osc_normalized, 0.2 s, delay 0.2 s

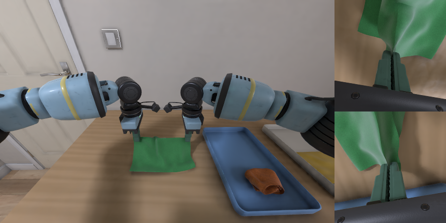R 581 -84 844, 1 0 -100, 100 2 1, 2. L 579 123 847, 0 0 -100, -100 0 0, 2. Base. Head 0 32. Camera 247 0 1181, 85 0 -53, 0 -100 0

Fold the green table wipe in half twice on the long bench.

[0.001, 0.001, 0.002, 0.000, 0.000, 0.000, 0.99, 0.000, 0.000, 0.000, 0.000, 0.000, 0.000, 0.99, 0.000, 0.000, 0.000, 0.000, 0.000]
